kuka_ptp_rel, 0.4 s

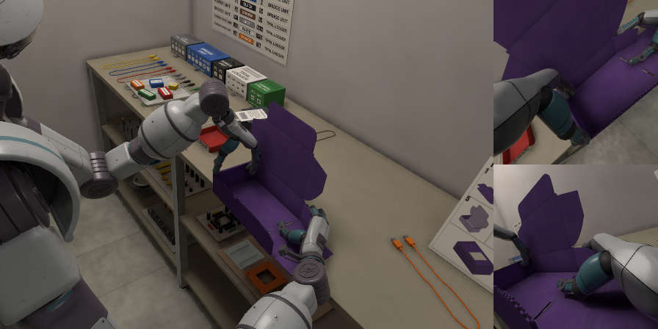R joints 37 31 -19 91 105 -32 -20, 756 -131 862, 17 87 -45, 90 5 43, 58, tips 46 26 152, 29 105 155, 6 103 155. L joints 55 15 -22 108 23 -107 16, 701 106 934, -21 5 -98, -95 23 22, 100, tips 21 2 153, 30 -118 155, 6 -117 154. Torso joints 480. Base. Camera 68 -759 1697, 51 65 -57, 81 -58 6

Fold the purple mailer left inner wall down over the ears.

R: PTP_REL {A1 0.16, A2 -0.03, A3 -0.09, A4 -0.13, A5 -0.07, A6 0.00, A7 0.07}
R: GRIP(71.1)
L: PTP_REL {A1 -2.00, A2 0.51, A3 0.03, A4 0.41, A5 -0.96, A6 3.47, A7 -0.14}
L: GRIP(101.4)
L: SET_middle({middle_x -0.1, middle_y -1.1, middle_z 0.0})
